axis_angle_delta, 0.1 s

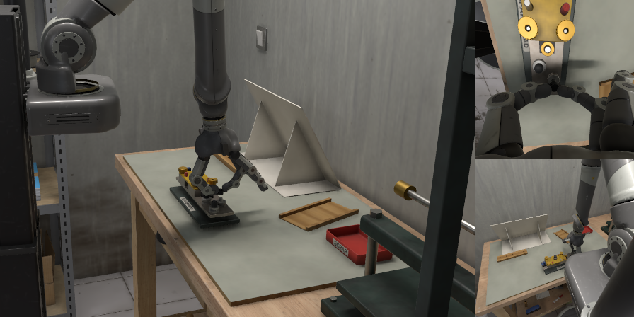R 422 8 95, 11 1 -99, 99 13 11, 9, tips 0 -18 158, 30 113 167, 0 14 159, -30 107 170. Base. Camera 55 -1498 707, 25 91 -32, 97 -25 3

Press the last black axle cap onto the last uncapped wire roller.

position: 0.0 0.0 -0.2; rotation: 0.09 -1.00 0.00 1.6; gripper: 0.0; thumb: 0.0 0.2 -0.1; index: 0.0 0.1 -0.1; middle: 0.0 -0.4 -0.2; ring: 0.0 0.0 0.0
base: 0.0 0.0 0.0
